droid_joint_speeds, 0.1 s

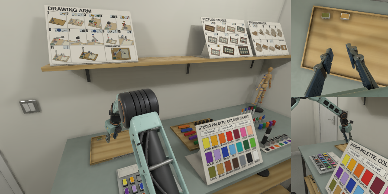R joints -6 42 -2 80 16 36 -33, 712 97 95, 37 17 -91, 44 -90 1, 39. Torso joints 343. Base. Camera 8 105 666, 87 -30 -39, -33 -95 0

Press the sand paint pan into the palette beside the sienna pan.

[-0.34, 0.49, -0.43, -0.77, -0.04, 0.12, 0.96, 0.72, 0.000, 0.000, 0.000, 0.00]
